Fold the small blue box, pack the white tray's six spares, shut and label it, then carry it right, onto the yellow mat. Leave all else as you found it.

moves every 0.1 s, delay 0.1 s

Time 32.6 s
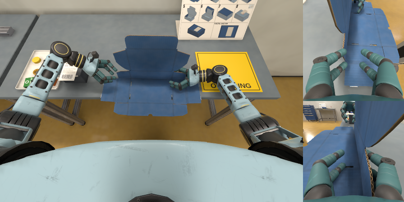C566 R527643346405530507507497600040t519472631i519528631m481528631r481472631e587604269 L451634347577564501507493400027t519522630i519479629m481480629r481520629e401595271 E500566

L528510502
L528508493500497499500
L520505482500498500500
L511503473500497499500
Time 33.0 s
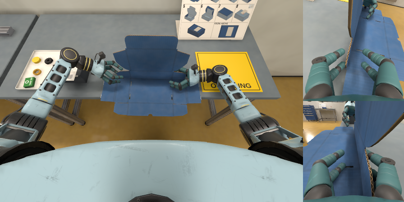C566 R527643346405530507507497600040t519472631i519528631m481528631r481472631e587604269 L459638348579561507517489402040t519528631i519472631m481472631r481528631e404598270 E500566

L508501467501497497500
L512501466501496495500m500501500
L520501470500495494500
Rm500499500 L526501476500493494500i500503500
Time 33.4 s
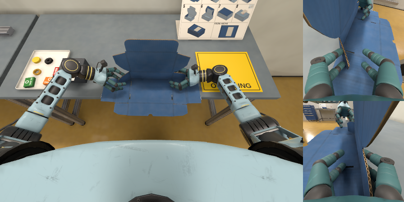C566 R527643346405530507507497600038t519472631i519526631m481528631r481472631e587604269 L463638338580559511521490403044t519528631i519468631m481471631r481528631e400600260 E500566

Ri500495499 L532501483500488495500i500505499
L535501490501483495500i500506499
Ri500495499 L537500498501480497500i500507499
L536499505501480498500i500505500
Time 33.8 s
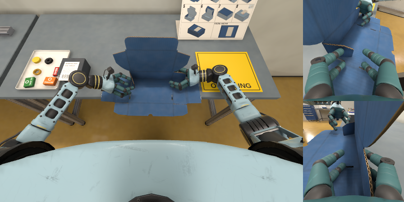C566 R527643346405530507507497600039t519472631i519527631m481528631r481472631e587604270 L473639333581554524535488407041t519528631i519471631m481472631r481528631e401603250 E500566

Ri500495499 L531499510501481499500
Ri500495499 L526499513501483499500
Ri500495499 L518499512500487499500
Rm500498499 L511499509500491500500i500499500
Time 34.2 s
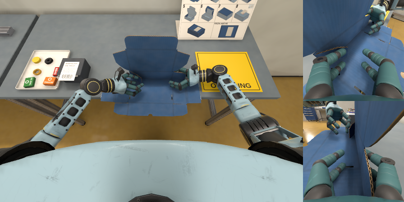C566 R527643346405530507507497600040t519472631i519528631m481528631r481472631e587604270 L483638337574553541554489416037t519528631i519475631m481472631r481528631e406607247 E500566

Ri500495499 L506500505i500498500
L500500501500499500500i500497501
L487501492500509500500i500497501
L473501485500519500500i500497501
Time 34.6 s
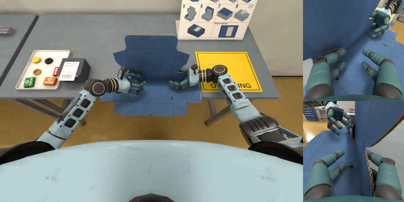C566 R527643346405530507507497600040t519472631i519528631m481528631r481472631e587604270 L484638338573553544558488419038t519528631i519474631m481472631r481528631e409609247 E500566

L460501485500526501500i500497500
Rm500498500r500499500 L453499490499528502500i500497500
Ri500494499 L451494493499524502500
L454491492499518502500i500499500
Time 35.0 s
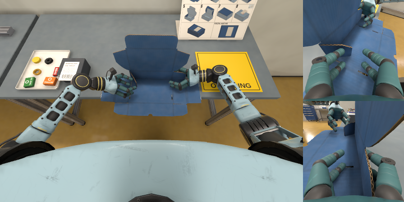C566 R527643346405530507507497600040t519472631i519528631m481528631r481472631e587604270 L472639333581555523534489407041t519528631i519471631m481472631r481528631e401603249 E500566

L468492493i500501500
Rr500500501 L483495495i500501500
L494498498500502500500
hold
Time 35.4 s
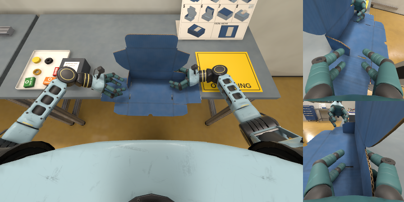C566 R527643346405530508507497600040t519472631i519528631m481528631r481472631e587604269 L462637331582556513523489403041t519528631i519472631m481472631r481528631e395599251 E500566

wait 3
Rr500501501
L500501501
hold
hold
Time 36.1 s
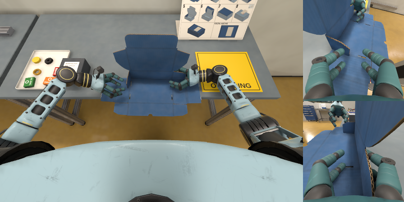C566 R527643346405530508507497600041t519472631i519528631m481528631r481472631e587604269 L461637331582556513523489403041t519528631i519472631m481472631r481528631e395598251 E500566

Ri500493499
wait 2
L514498489513509509500
Rm500499500 L528497479526517517500
L538496471536523524500
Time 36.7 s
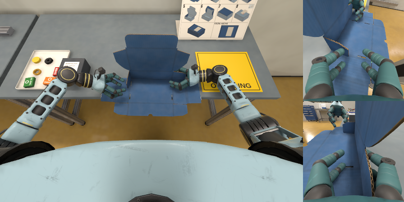C566 R527643346405530507507497600040t519472631i519528631m481528631r481472631e587604269 L464637329580559513518497402041t519528631i519472631m481472631r481528631e395598251 E500566

L540496468540526525500
L540496468541527526500
L539497468540527525500
L538498468540526525500
